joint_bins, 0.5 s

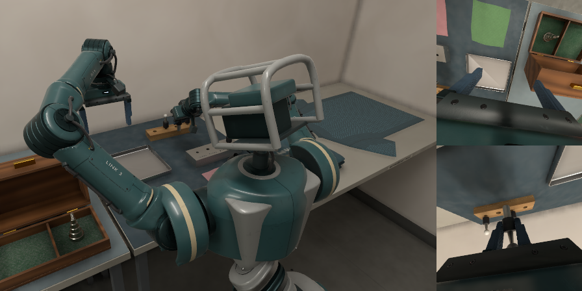R joints 106 26 -96 91 -117 72 -109, 622 -83 118, 71 0 -71, 0 100 0, 24. L joints -24 143 49 86 -43 101 -145, 413 247 272, 0 0 -100, 0 100 0, 110. Torso joints 254. Base. Camera -458 453 718, 71 -48 -51, -54 -84 5

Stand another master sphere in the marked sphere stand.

136 193 129 201 128 137 132 1 128 128 128 128 128 128 128 255 128 128 128 128
